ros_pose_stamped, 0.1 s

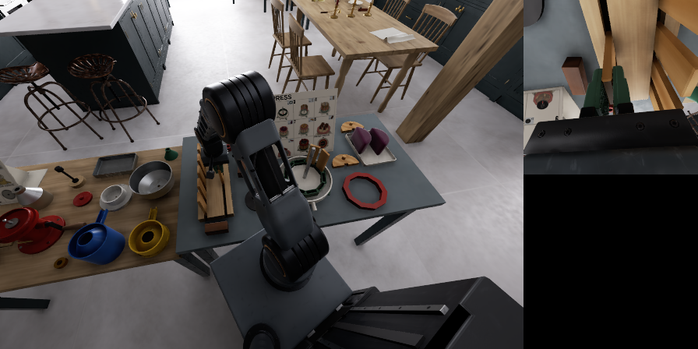R 493 12 889, 0 0 -100, 38 93 0, 9. Base. Camera 0 127 1522, 48 -31 -82, -55 -84 0
pose: {position: {x: 0.4931, y: 0.0124, z: 0.8886}, orientation: {x: 0.194, y: 0.981, z: -0.002, w: 0.001}}
gripper: {position: 0.0094}
base: {forward: 0.0000, left: 0.0000, turn_left: 0.000}

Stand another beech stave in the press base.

pose: {position: {x: 0.4931, y: 0.0125, z: 0.8985}, orientation: {x: 0.194, y: 0.981, z: -0.001, w: 0.001}}
gripper: {position: 0.0004}
